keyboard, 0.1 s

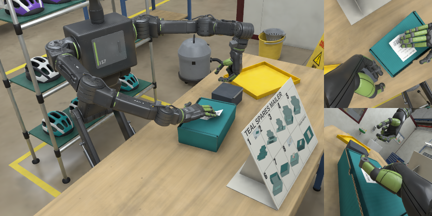R 108 845 1154, 40 87 29, 76 -49 42, 23, tips 91 68 74, 21 106 124, 4 106 125, -11 108 120, -30 102 104. L 207 710 1306, -71 63 30, -51 -76 40, 17, tips 15 -31 124, 24 -63 125, 7 -63 125, -10 -40 66, -21 -39 59. Base. Camera 1768, -4 55 83, 100 7 0

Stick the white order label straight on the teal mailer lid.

R> d2 f3 little -2 2 0 L> x1
